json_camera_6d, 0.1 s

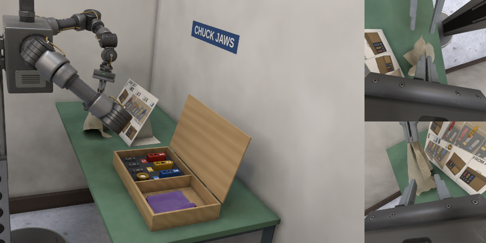R -435 -64 1938, -9 10 99, 99 10 8, 40. L -438 -149 1991, -23 97 4, -97 -23 -5, 2. Base. Camera 880, 12 -93 -35
{"right": {"position": [-0.435, -0.064, 1.938], "rotation": [0.088, -0.990, 0.106, 0.992, 0.097, 0.081], "gripper": 0.040}, "left": {"position": [-0.438, -0.149, 1.991], "rotation": [0.038, 0.050, -0.998, -0.972, -0.231, -0.048], "gripper": 0.002}, "base": [0.000, 0.000, 0.000]}

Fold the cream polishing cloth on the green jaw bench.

{"right": {"position": [-0.436, -0.063, 1.950], "rotation": [0.094, -0.989, 0.110, 0.993, 0.102, 0.065], "gripper": 0.040}, "left": {"position": [-0.437, -0.149, 1.991], "rotation": [0.037, 0.050, -0.998, -0.972, -0.231, -0.048], "gripper": 0.003}, "base": [0.000, 0.000, 0.000]}
